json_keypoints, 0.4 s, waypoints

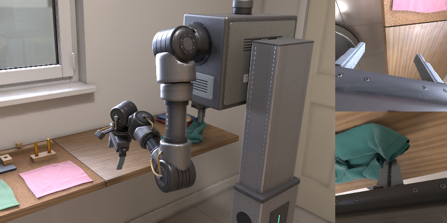R 522 -330 90, 2 1 -100, -5 -100 -1, 5. L 375 279 112, 37 -4 -93, 89 -25 37, 107. Base. Camera -706 937 697, 73 -61 -31, -64 -77 3
{"right": {"points": [520.0, -330.9, 209.5, 522.7, -317.8, 89.6, 521.4, -342.5, 89.5]}, "left": {"points": [329.9, 283.7, 222.8, 431.8, 263.3, 135.3, 318.0, 295.2, 87.9]}, "base": [0.0, 0.0, 0.000]}

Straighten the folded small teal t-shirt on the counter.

{"right": {"points": [520.6, -356.6, 185.9, 522.9, -338.3, 66.6, 521.6, -363.4, 65.4]}, "left": {"points": [330.4, 283.7, 222.6, 432.3, 263.3, 135.1, 318.5, 295.2, 87.8]}, "base": [0.3, 0.0, 0.000]}
